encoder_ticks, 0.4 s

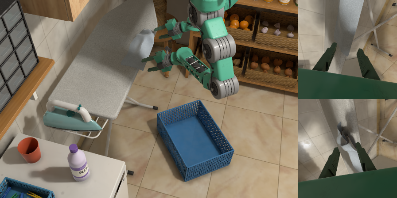R joints -57 -51 8 127 101 71 150, 297 -108 930, 87 -3 -50, -50 2 -87, 47. L joints -51 -56 12 120 103 57 157, 295 128 889, 87 -1 -50, -50 1 -87, 60. Torso joints 391. Base. Camera -123 1463 2218, 19 -63 -76, -96 -29 0
1397,1464,2144,3492,3200,2860,3751,47,1470,1409,2187,3409,3215,2694,3838,60,391,0,0,2048

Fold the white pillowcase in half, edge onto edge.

1472,1468,2144,3487,3219,2824,3744,36,1492,1417,2189,3402,3227,2673,3828,60,391,0,0,2048
